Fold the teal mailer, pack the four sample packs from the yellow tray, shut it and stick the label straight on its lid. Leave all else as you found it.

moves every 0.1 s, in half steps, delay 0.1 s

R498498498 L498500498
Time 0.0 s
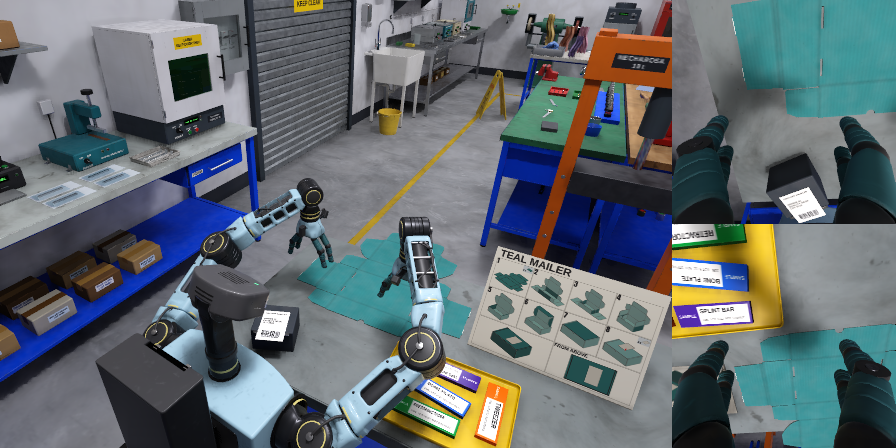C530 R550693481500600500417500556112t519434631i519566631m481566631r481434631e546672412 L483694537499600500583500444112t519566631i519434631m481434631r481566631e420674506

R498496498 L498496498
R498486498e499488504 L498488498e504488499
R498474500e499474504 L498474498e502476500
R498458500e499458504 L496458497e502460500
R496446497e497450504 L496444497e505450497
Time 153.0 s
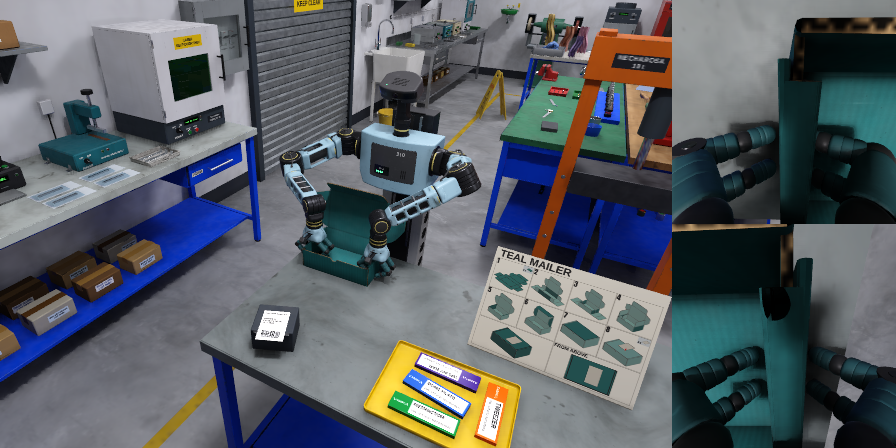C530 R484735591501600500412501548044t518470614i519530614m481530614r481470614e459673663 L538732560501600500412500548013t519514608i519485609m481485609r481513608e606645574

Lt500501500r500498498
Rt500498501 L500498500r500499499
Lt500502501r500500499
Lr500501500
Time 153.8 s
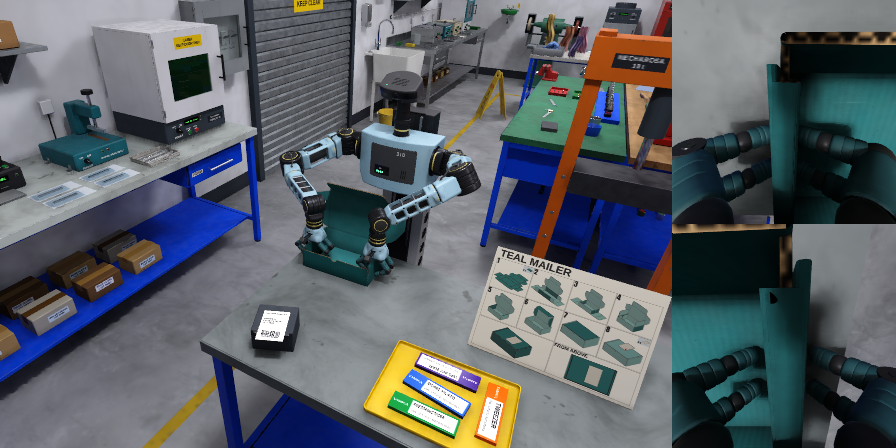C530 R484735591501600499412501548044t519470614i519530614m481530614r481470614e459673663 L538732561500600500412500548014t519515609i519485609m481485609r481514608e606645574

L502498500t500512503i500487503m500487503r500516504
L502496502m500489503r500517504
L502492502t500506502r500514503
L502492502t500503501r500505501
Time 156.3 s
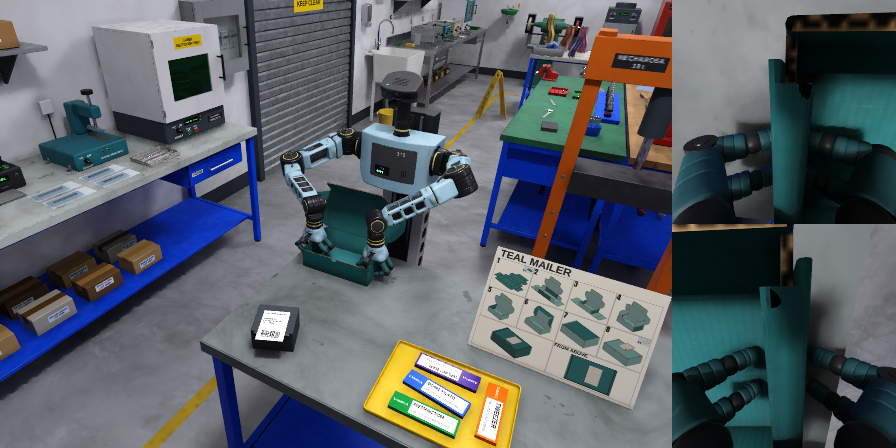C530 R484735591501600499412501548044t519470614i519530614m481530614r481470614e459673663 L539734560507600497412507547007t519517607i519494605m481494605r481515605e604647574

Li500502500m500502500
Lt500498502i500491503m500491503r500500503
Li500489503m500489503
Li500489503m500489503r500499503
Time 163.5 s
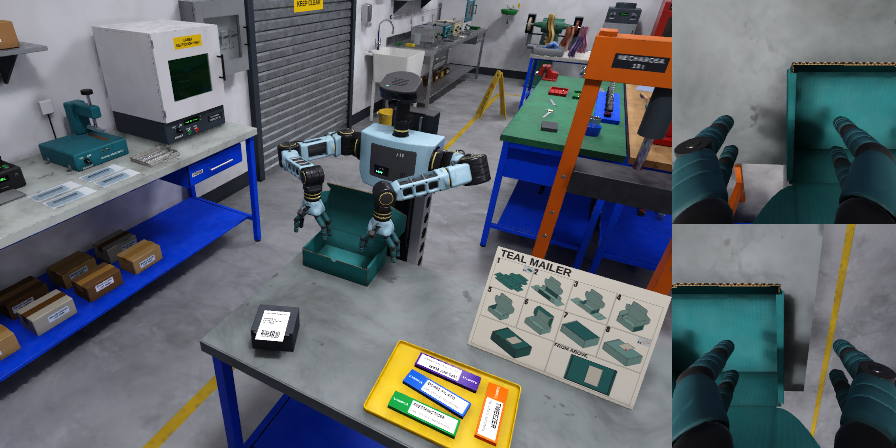C530 R479707593501600500409501542094t519445632i519555631m481556631r481444632e455662666 L544706557499600501412498548095t519554631i519444632m481444632r481556631e619637576

R411480568495464493500t500510500i500489500m500489500r500511500 L656476444506500511500t500488500i500510500m500511500r500489500
R412484572499508496500t500510500i500488500m500489500r500511500 L665476464507500509500t500488500i500511500m500511500r500489500
R418492577503560496500t500510500i500489500m500489500r500511500e474494581 L672476487505500507500t500490500i500510500m500510500r500489500
R423496580505598497500t500499500i500499500m500499500r500501500e478492582 L674474512505500507500t500495500i500510500m500509500r500491500
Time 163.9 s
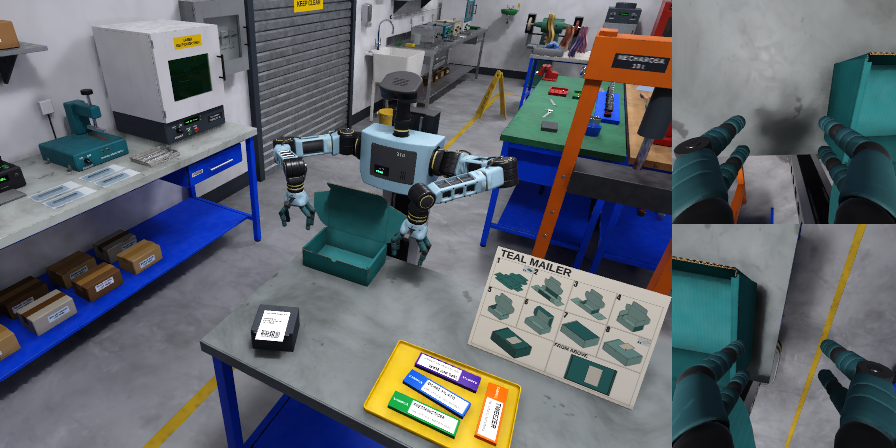C530 R465705605504600498409505540070t519456632i519543631m481544631r481456632e449662681 L571702550492600504413491548070t519541631i519455632m481456632r481544631e646642580

R425498584506616499500t500509499i500485499m500485499r500514499 L675474530503500505500t500497500i500503500m500504500r500496500
R427496584506620499500t500503500i500497500m500496500r500504500 L671478548505500505500i500504500m500504500r500497500
R427494582506622501500r500504500 L668482564t500497500i500503500m500503500r500496500
R427492582506620501500t500501500m500502500r500499500 L660488579506500503500t500489499i500516498m500515498r500484498
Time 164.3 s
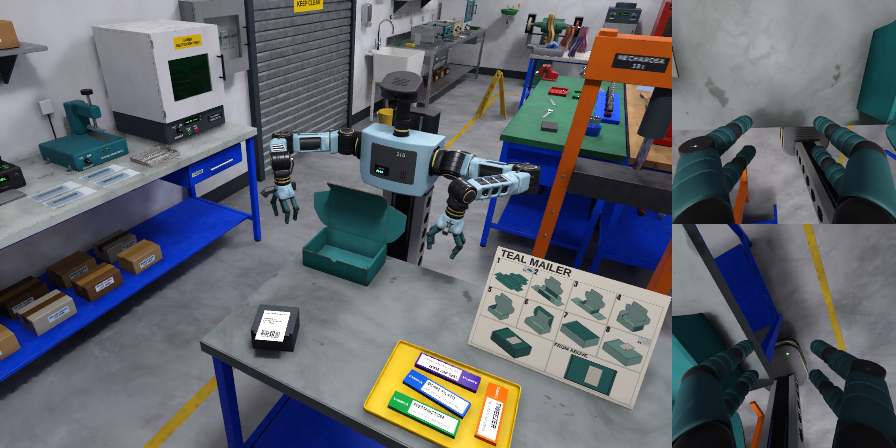C530 R452704618504600498454504589060t519461632i519536631m481537631r481463631e447661695 L599698557487599506413486547061t519538631i519460632m481461632r481539631e670656596

R425490582506622501500 L652490594t500496499i500505499m500505499r500494499
R427486582506620501500 L647494601506500501500t500503500i500499500m500498500r500503500e557602636
R427482584506622501500 L639494598e542572638
R429478584506620503500 L600498572e527534603
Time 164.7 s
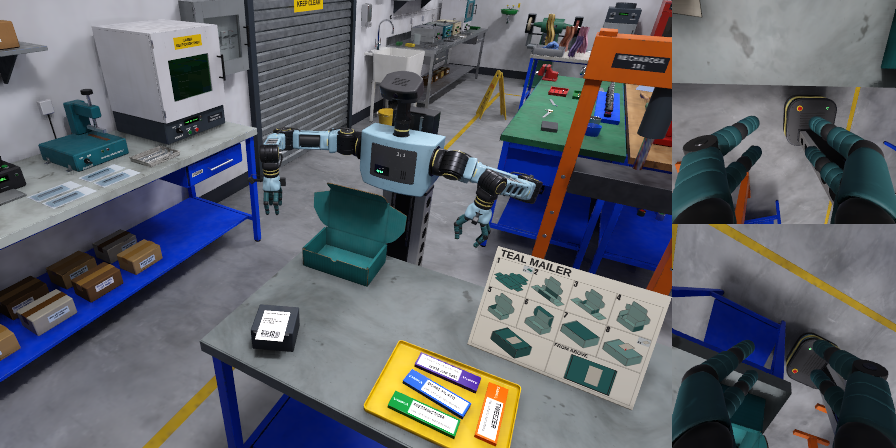C530 R440702631502600498522501598060t519462631i519538631m481538631r481462631e447661707 L623697572484598507414482547056t519536631i519464631m481464631r481535631e681675619

R431474581504614503500 L557498539
R451482557504582503500
R473490530
hold
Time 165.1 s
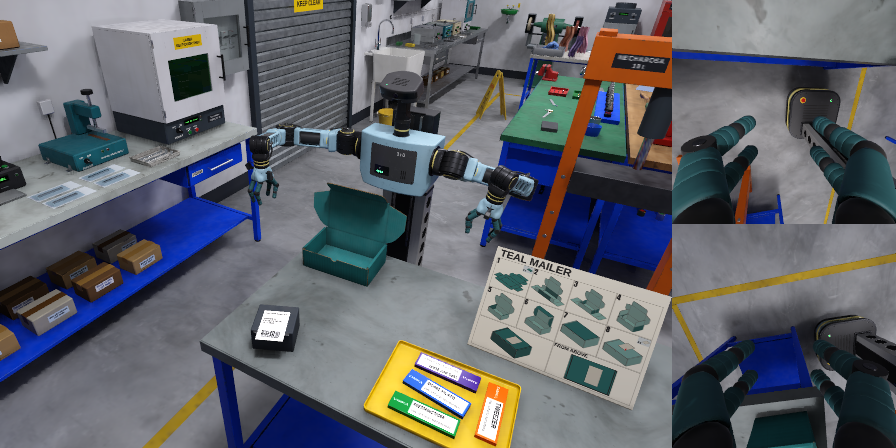C530 R430699641501600499568500574060t519462631i519538631m481538631r481462631e448660714 L630696577485599508413483547059t519538631i519463631m481462631r481538631e683677626

hold
R502498502
R502498502500500500500
B500499501
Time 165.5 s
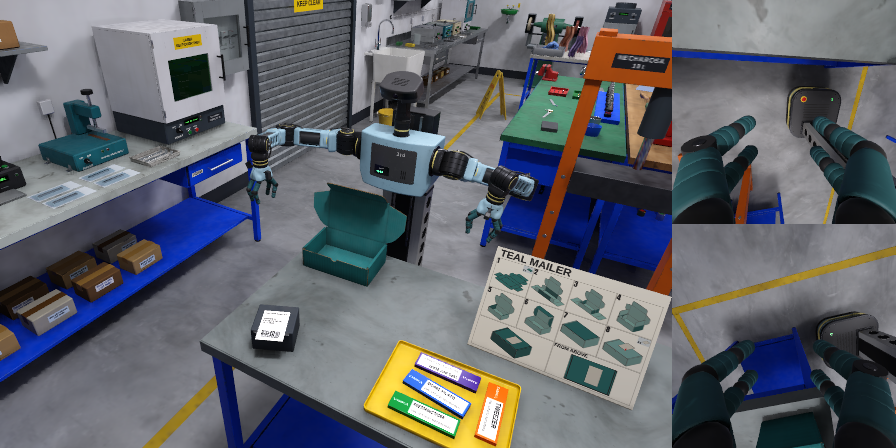C530 R430699641501600500569500573060t519462631i519538631m481538631r481462631e448660714 L630696577486599509413483547059t519538631i519463631m481462631r481538631e683676626

B500497502
B500493505
B501490508
B501486511
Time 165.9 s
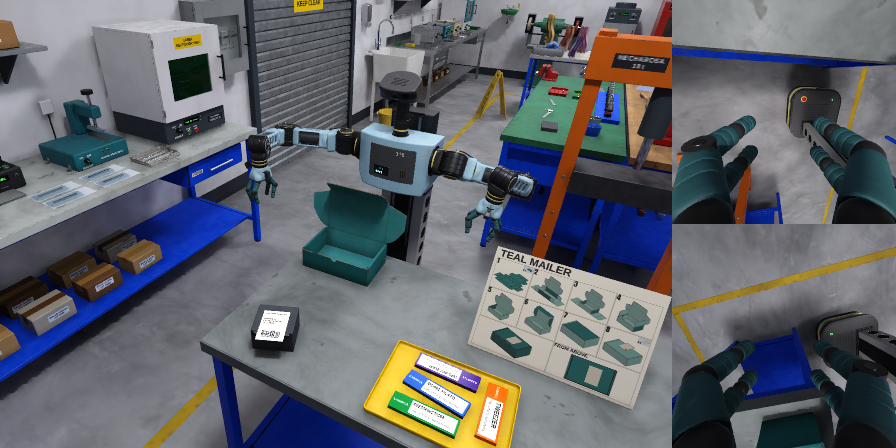C530 R429699640501600500568500574060t519462631i519538631m481538631r481462631e445660714 L630697579485599508413483546059t519538631i519463631m481462631r481538631e681676629

B501482513
L499498504 B502479516
B502476519
B502472521
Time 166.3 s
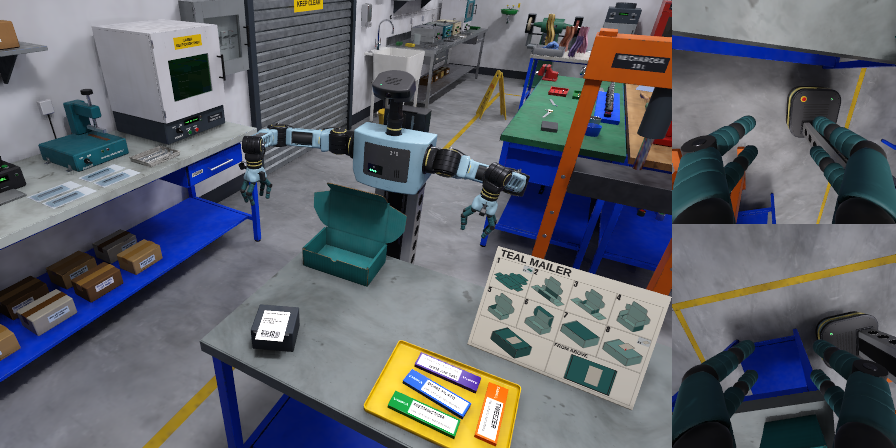C530 R424699638501600500565500576060t519462631i519538631m481538631r481462631e439660712 L627696584485599508411483542059t519538631i519463631m481462631r481538631e677676635

B502469524
B503466526
B503462529
B504459531
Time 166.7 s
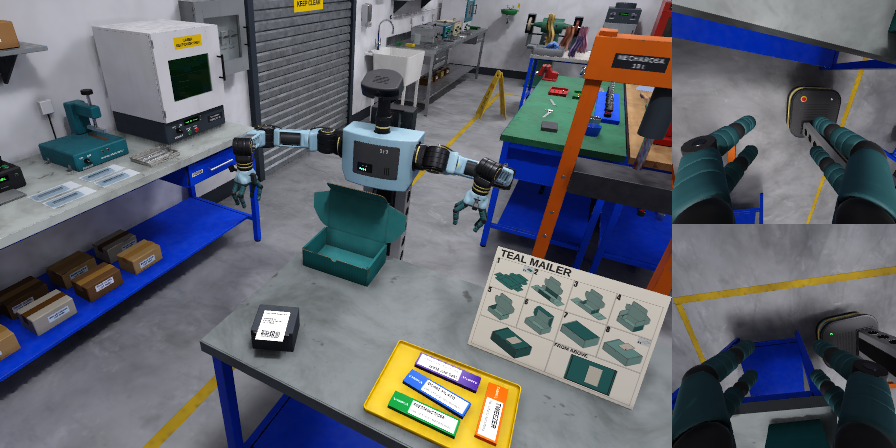C530 R415699633501600500559500581060t519462631i519538631m481538631r481462631e426660708 L622696595485599507408483536059t519538631i519463631m481462631r481538631e669676648

B504457534
B504454536
R500500502 B504451538
B505448540
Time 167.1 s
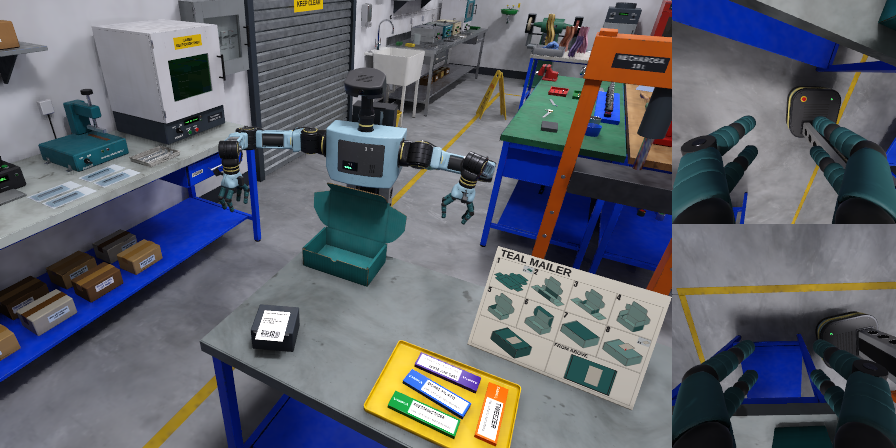C530 R403699623501600500549500587060t519462631i519538631m481538631r481462631e402660698 L612697610484599505404483524059t519538631i519463631m481462631r481538631e651676670

B505445542
B506443543
B506441545
B506439547
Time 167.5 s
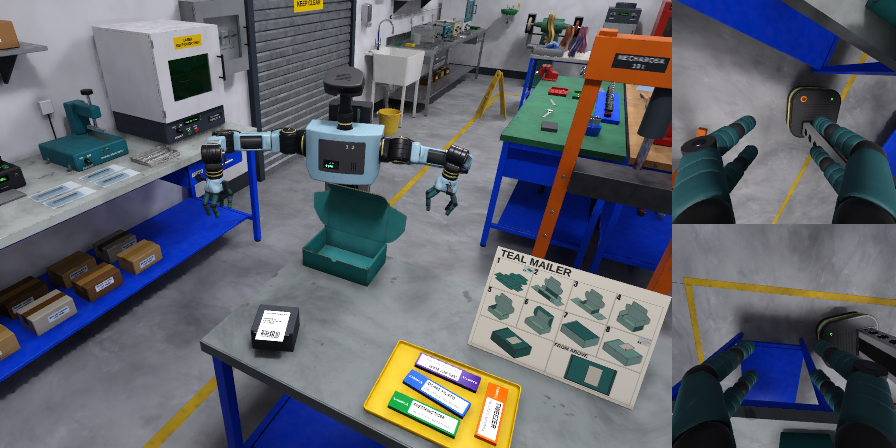C530 R391699613501600500539500592060t519462631i519538631m481538631r481462631e385660689 L601696623484599503402483514059t519538631i519463631m481462631r481538631e635676685

B506437549
B507435550
B507433552
B507431553
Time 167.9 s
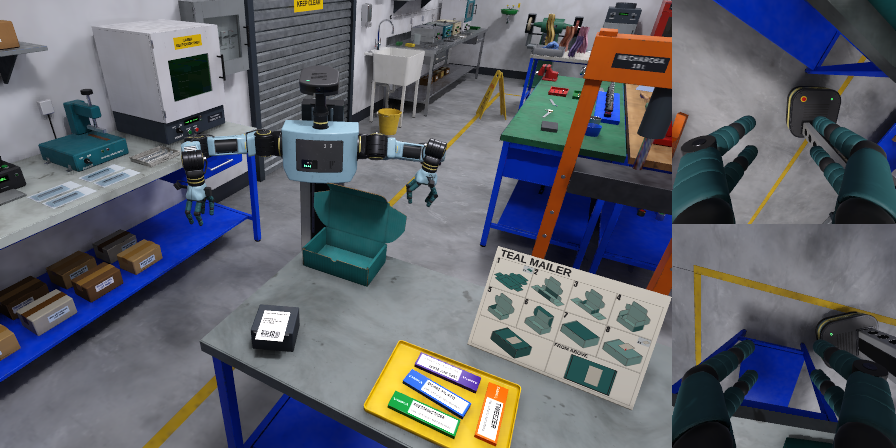C530 R378699597501600500525500597060t519462631i519538631m481538631r481462631e361660672 L585696638483599500401483499059t519538631i519463631m481462631r481538631e610676704

B508430554
B508429555
B508427556
B508426556
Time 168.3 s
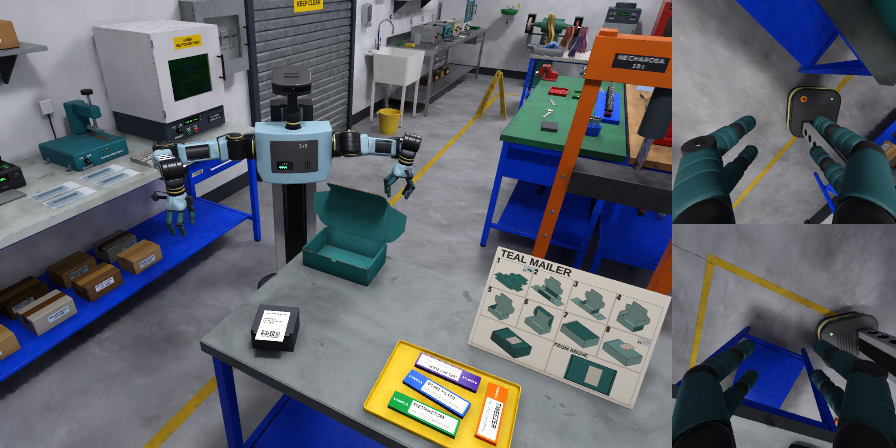C530 R366699575501600500506500600060t519462631i519538631m481538631r481462631e333660643 L561696654483599497403483481059t519538631i519463631m481462631r481538631e569676725

B508426557
B508426558
B508425558
B508424558
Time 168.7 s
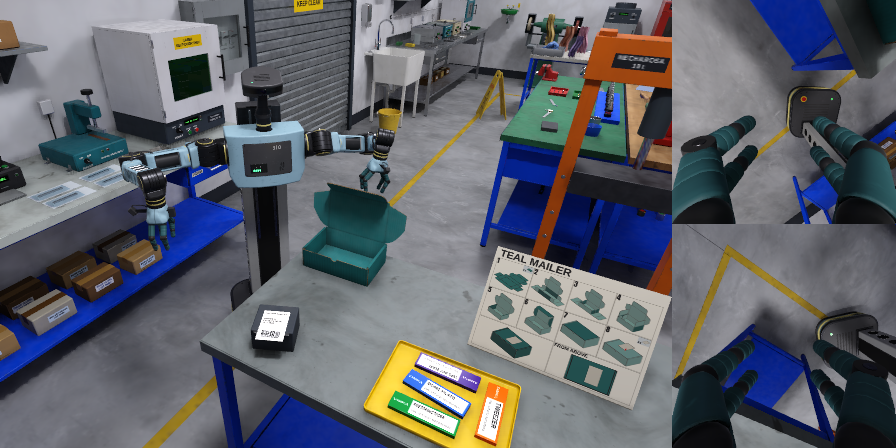C530 R358699553501600500489500599060t519462631i519538631m481538631r481462631e314660614 L536696664484599495408483464059t519538631i519463631m481462631r481538631e533676736

B509424558
B509425558
B508425558
B508425558
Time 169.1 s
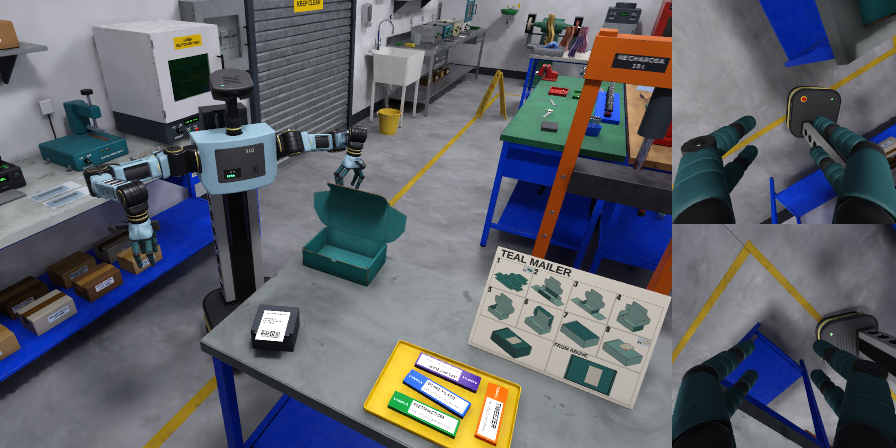C530 R354699530501600501472500596060t519462631i519538631m481538631r481462631e300660582 L510696670485599492416483449059t519538631i519463631m481462631r481538631e494676740

B508426557
B508427556
B508427556
B508428555
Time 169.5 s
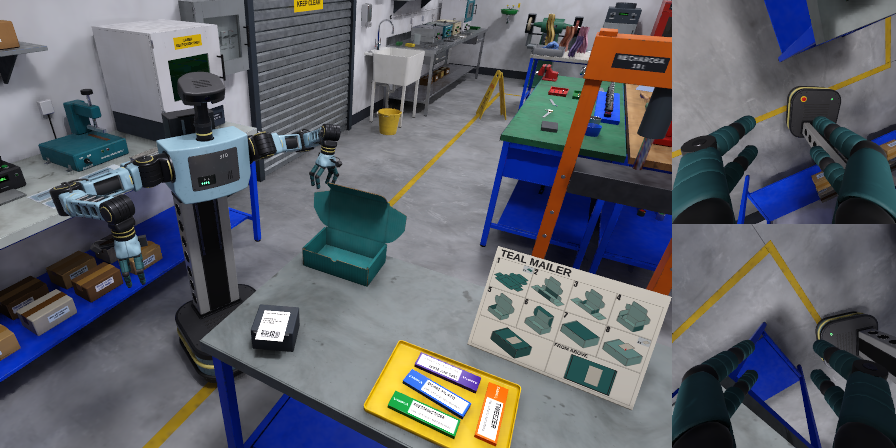C530 R353699509501600501458500591060t519462631i519538631m481538631r481462631e293660557 L487696671487599490424483437059t519538631i519463631m481462631r481538631e466676739

B508430554
B507432553
B507433552
B507434551
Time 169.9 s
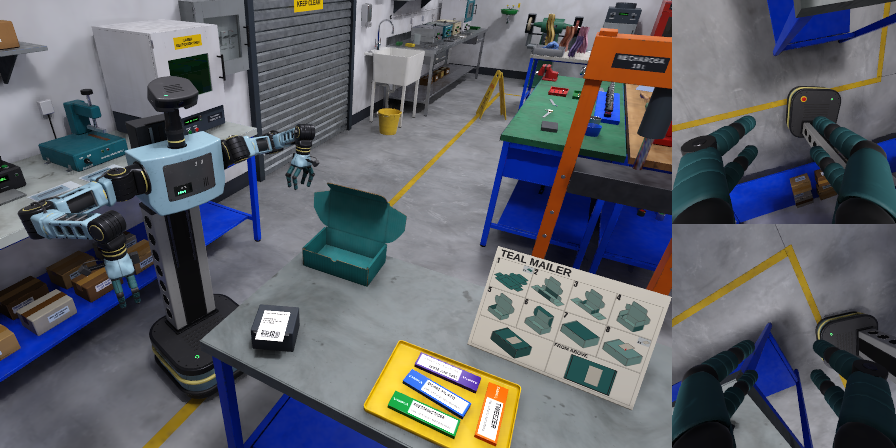C530 R357699487500600501444500583060t519462631i519538631m481538631r481462631e290660524 L463696669489599488436483425059t519538631i519463631m481462631r481538631e430676732

B507436549
B506438548
B506440546
B506443544
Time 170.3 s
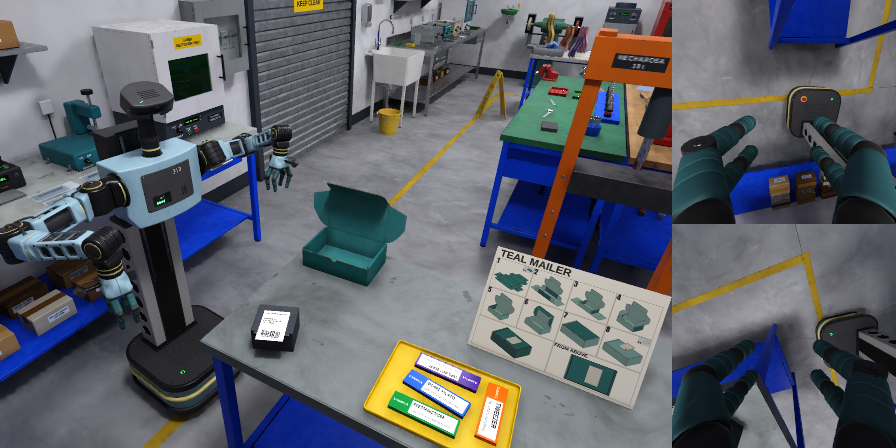C530 R364699466500600501431500572060t519462631i519538631m481538631r481462631e292660488 L438696663491599486449483416059t519538631i519463631m481462631r481538631e392676717

B505445542
B505447540
B505450538
B504453536
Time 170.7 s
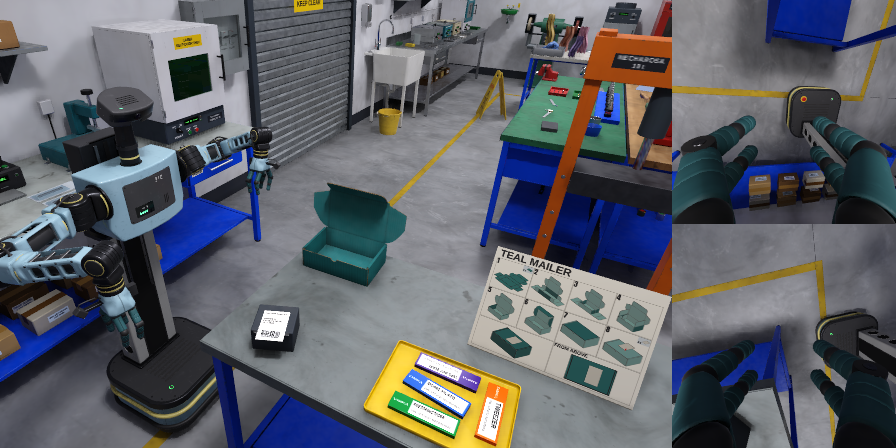C530 R371699451500600501423500563060t519462631i519538631m481538631r481462631e297660464 L421696655493599485459483410059t519538631i519463631m481462631r481538631e369676704

B504456534
B504459532
B503462530
B503465527
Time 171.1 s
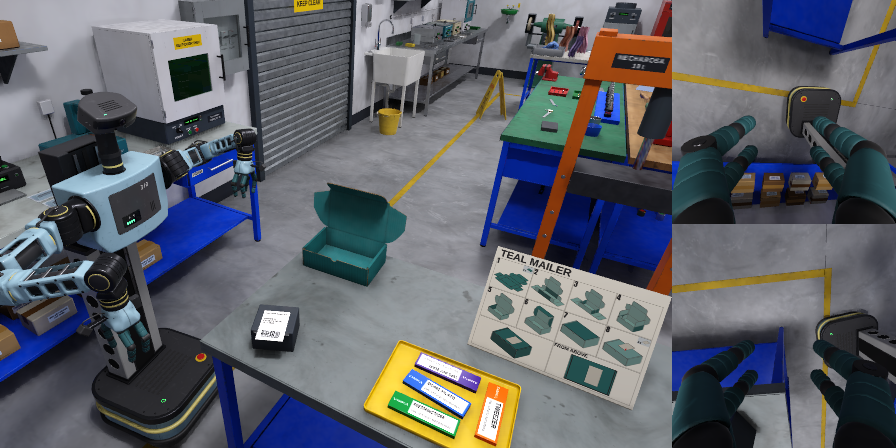C530 R379699440500600501417500556060t519462631i519538631m481538631r481462631e304660445 L408696648494599485468483407059t519538631i519463631m481462631r481538631e351676691

B503468524
B502471522
B502475520
B502479517
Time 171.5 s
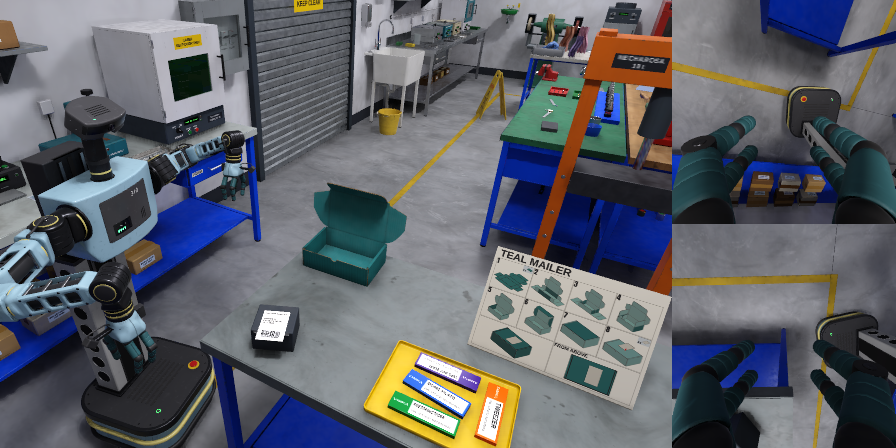C530 R384699432500600501413500550060t519462631i519538631m481538631r481462631e309660433 L400696642495599484475483405059t519538631i519463631m481462631r481538631e340676681

B501482514
B501485511
B501489509
B500492506
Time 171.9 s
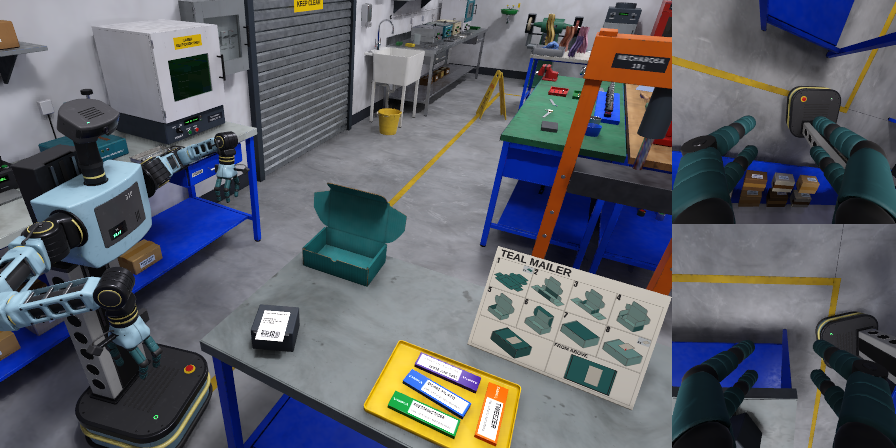C530 R387699429500600501412500547060t519462631i519538631m481538631r481462631e312660427 L395696639496599484478483404059t519538631i519463631m481462631r481538631e334676676

hold
B500498502
B501496504
B502490508
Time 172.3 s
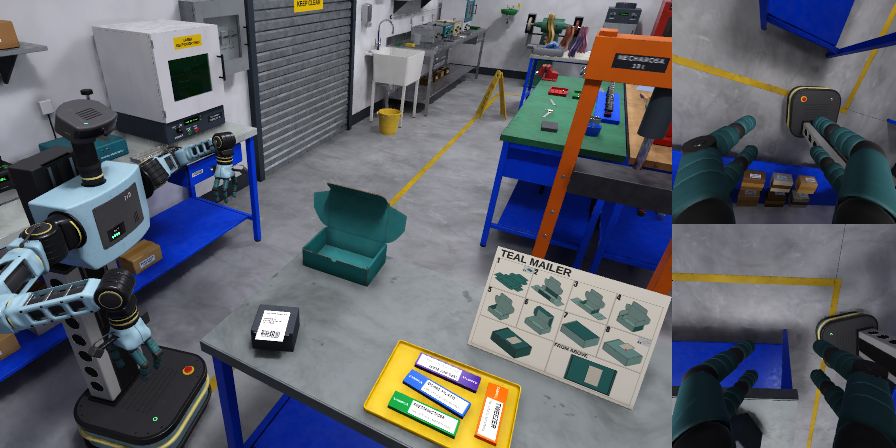C530 R388699429500600501411500546060t519462631i519538631m481538631r481462631e313660425 L394697639496599484479483404059t519538631i519463631m481462631r481538631e332676675

B502484513
B503479518
B504475522
B505470527
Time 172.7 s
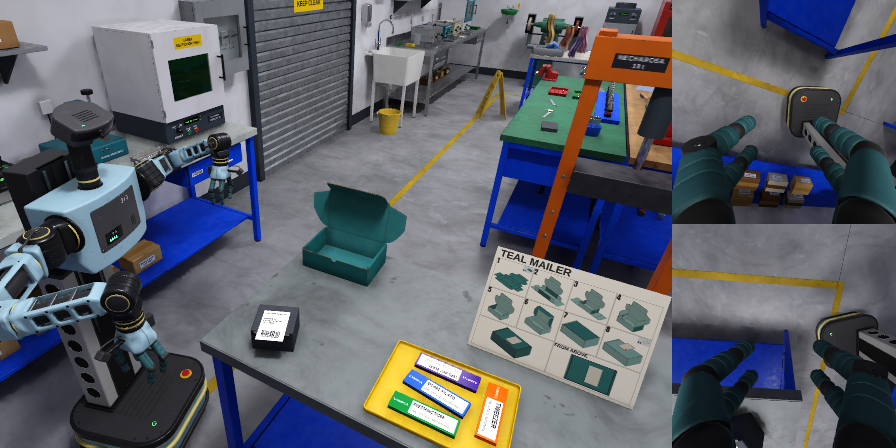C530 R394699424500600501409500541060t519462631i519538631m481538631r481462631e319660417 L389696634497599484484483403059t519538631i519463631m481462631r481538631e326676667

B505465531
B506460535
B507456538
B508452542
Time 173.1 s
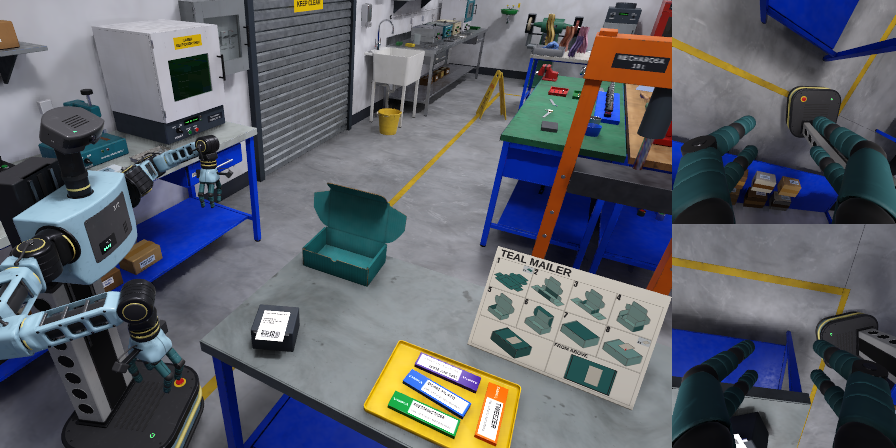C530 R405699417500600501405500532060t519462631i519538631m481538631r481462631e332660402 L379697626498599483494483402059t519538631i519463631m481462631r481538631e313676652

B509448546
B510444549
B511441552
B512438554
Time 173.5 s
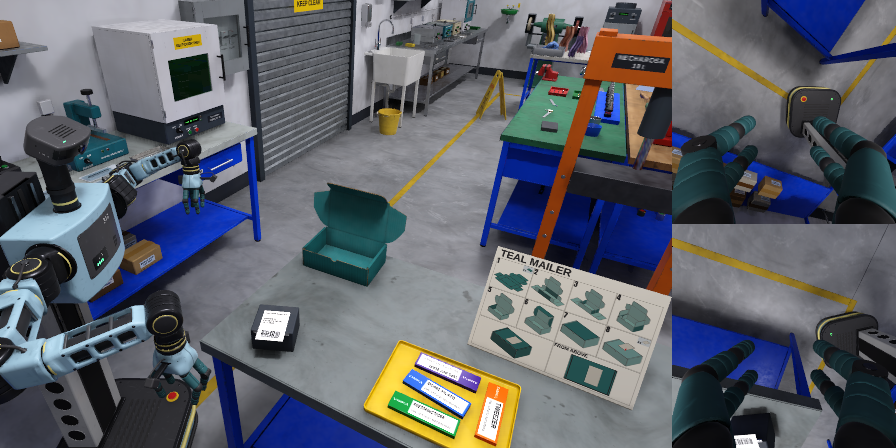C530 R423699409500600501402500518060t519462631i519538631m481538631r481462631e352660384 L367696611501599483508483402059t519538631i519463631m481462631r481538631e297676628

B512436557
B512433559
B513431560
B513430561
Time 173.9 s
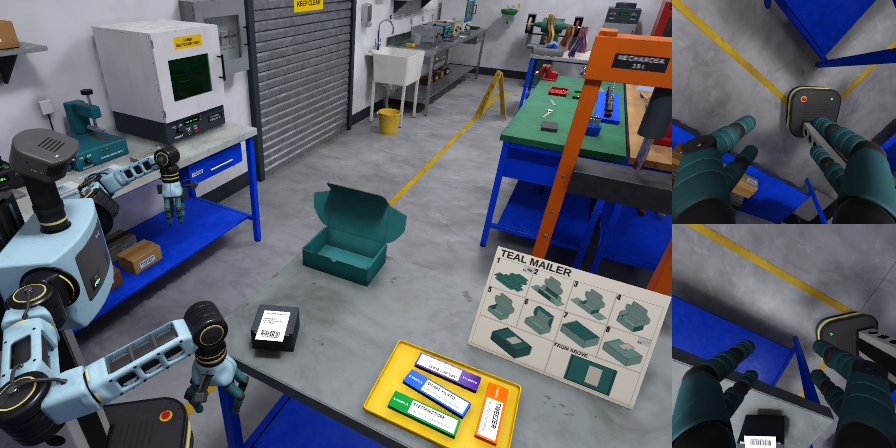C530 R446699402500600501400500500060t519462631i519538631m481538631r481462631e381660365 L355696592504599484525483405059t519538631i519463631m481462631r481538631e284676596

B514429563
B514427564
B514427564
B514427564
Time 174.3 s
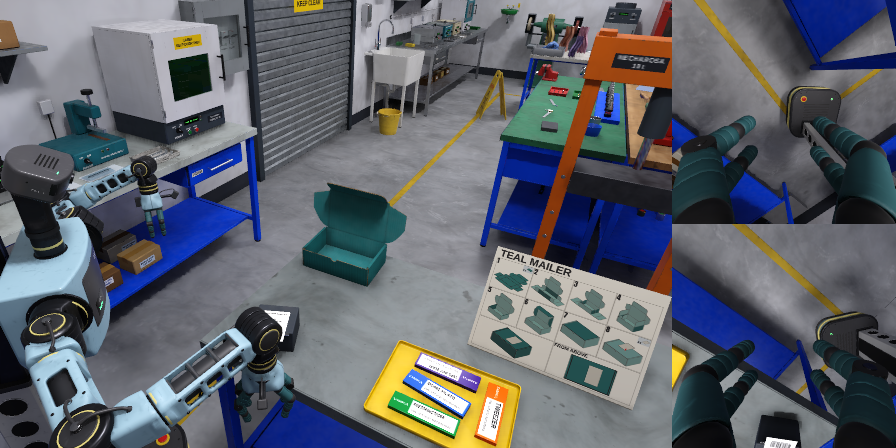C530 R468699400500600501401500484060t519462631i519538631m481538631r481462631e406660354 L348696572506599484541483410059t519538631i519463631m481462631r481538631e277676569

B514427564
B514428564
B513429563
B513430562
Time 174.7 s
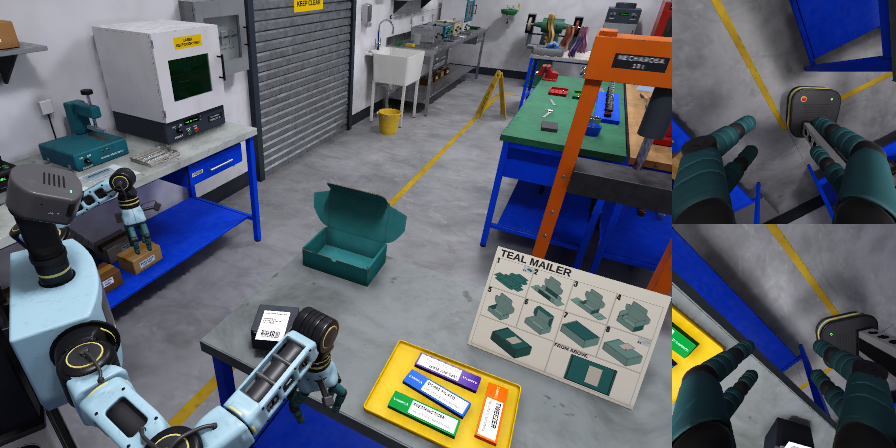C530 R494699402499600501406500465060t519462631i519538631m481538631r481462631e442660345 L343696548509599486557483420059t519538631i519463631m481462631r481538631e274676531

B513432560
B513434558
B512437556
B511439553
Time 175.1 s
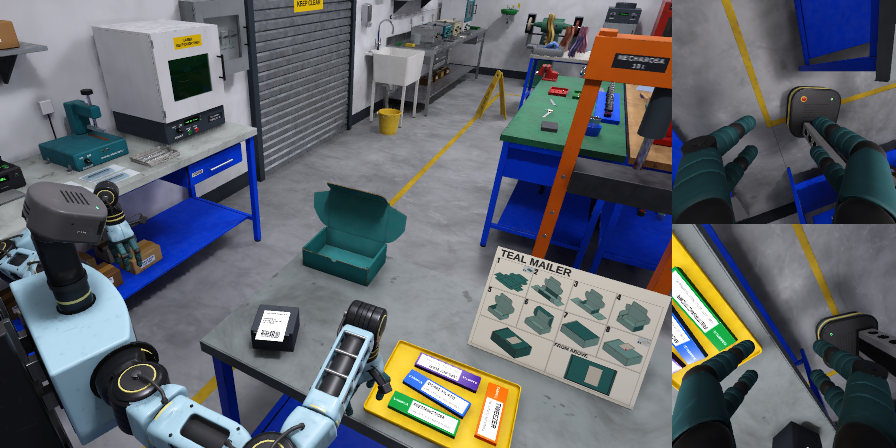C530 R518699408499600500414500449060t519462631i519538631m481538631r481462631e477660343 L343696525511599488571483431059t519538631i519463631m481462631r481538631e278676496

B510442550
B509446548
B509450545
B508453541
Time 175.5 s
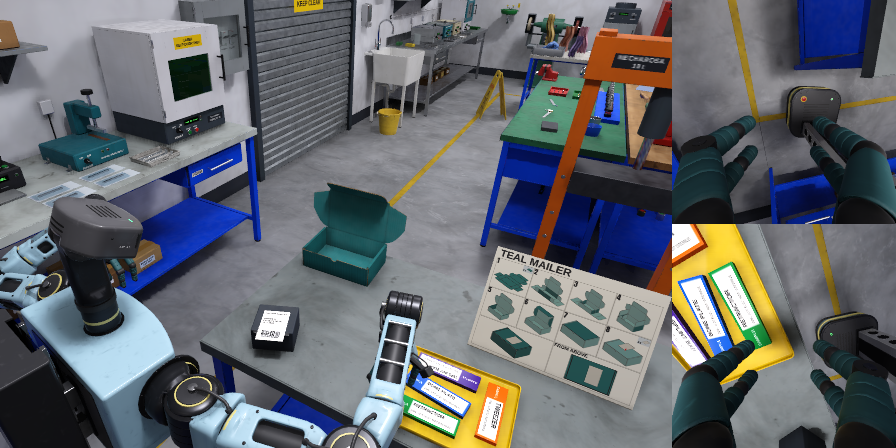C530 R536699417499600500423500436060t519462631i519538631m481538631r481462631e506660346 L346696506513599490580483443059t519538631i519463631m481462631r481538631e286676467

B507457537
B506462533
B505467529
B504472525
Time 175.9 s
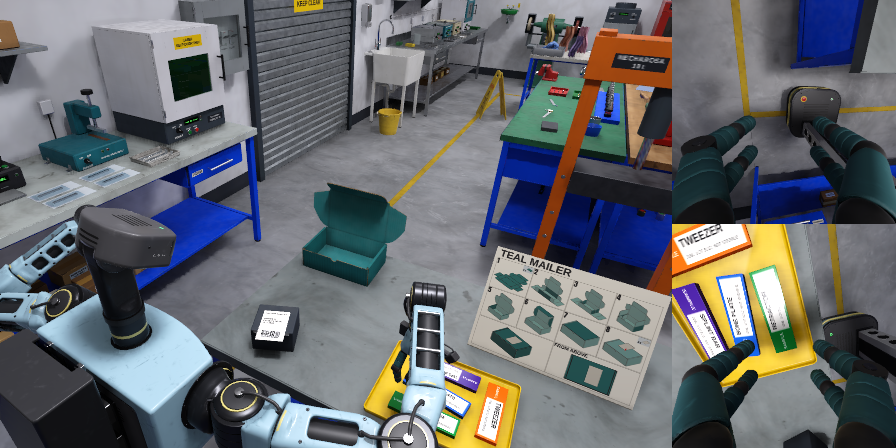C530 R550699425499600500431500428060t519462631i519538631m481538631r481462631e531660353 L350696491514599491586484452059t519538631i519463631m481462631r481538631e297676442

B504477521
B503481516
B502486512
B501492507
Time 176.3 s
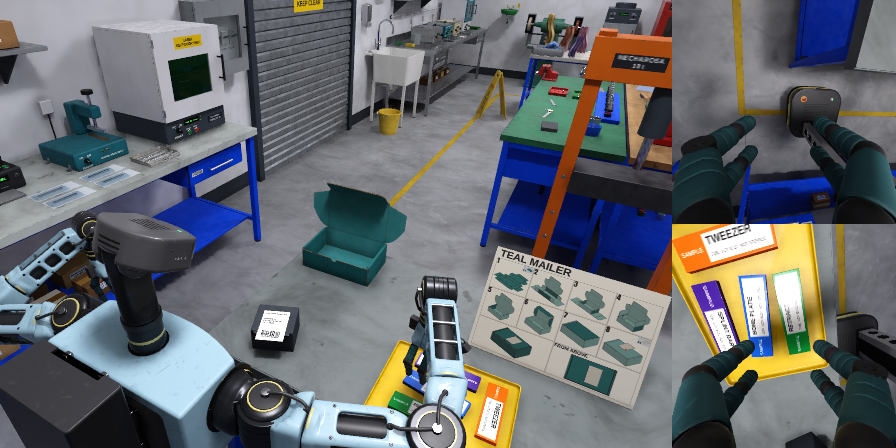C530 R555699430499600500435500424060t519462631i519538631m481538631r481462631e541660356 L353696485515599492589483457059t519538631i519463631m481462631r481538631e302676434

hold
L496502501500500498500
hold
L498500500
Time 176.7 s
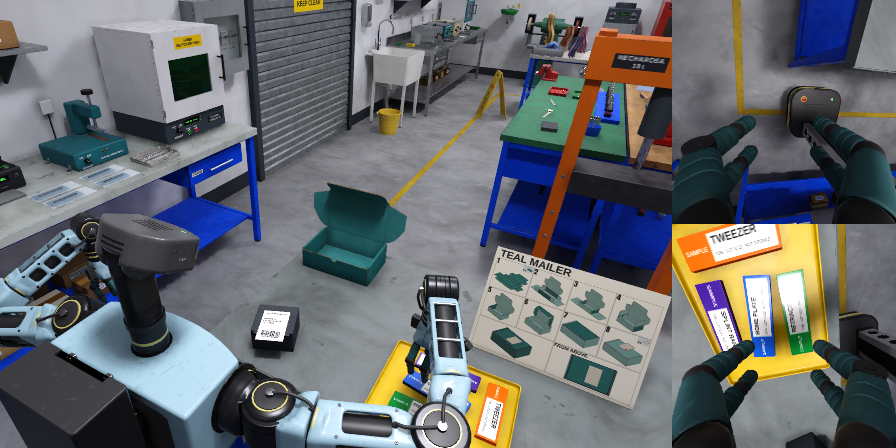C530 R555699430499600500435500424060t519462631i519538631m481538631r481462631e541660356 L352697485515599492589483457059t519538631i519463631m481462631r481538631e303677433

hold
hold
hold
hold
B501495505
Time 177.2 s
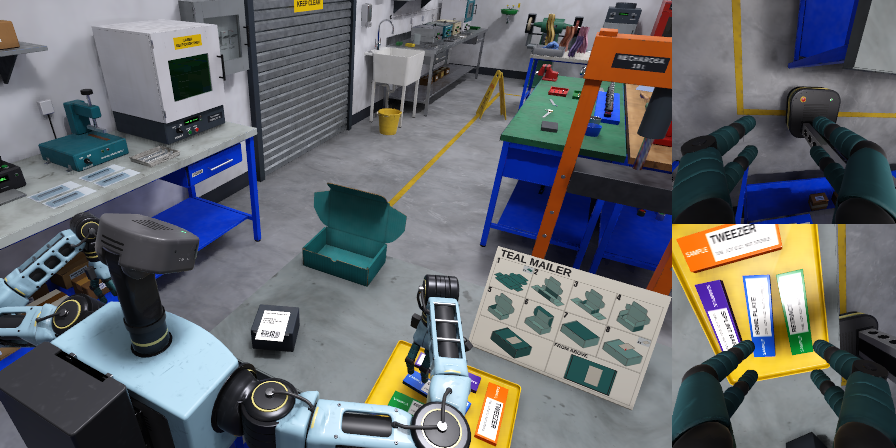C530 R556699430499600500435500424060t519462631i519538631m481538631r481462631e541660356 L352696485515599492589483457059t519538631i519463631m481462631r481538631e303677433

B504482517
B507468529
B508462534
B507467529
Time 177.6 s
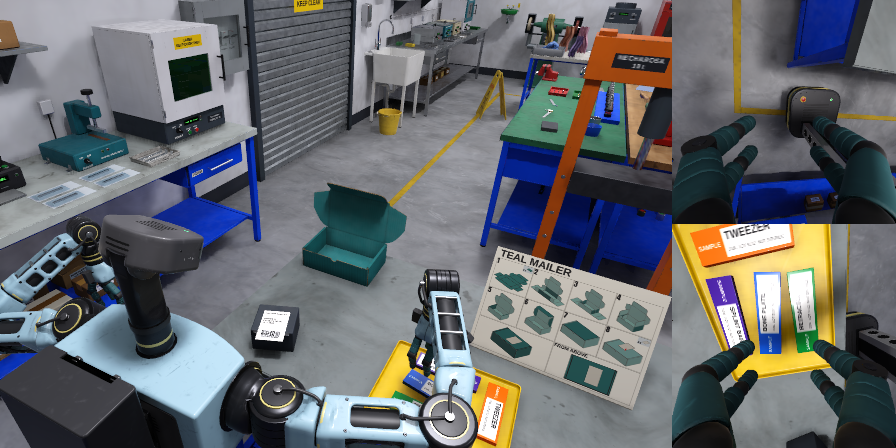C530 R561699436500600500440500420060t519462631i519538631m481538631r481462631e554660363 L355697479516598493591483463059t519538631i519463631m481462631r481538631e310676422

B504481517
hold
hold
hold
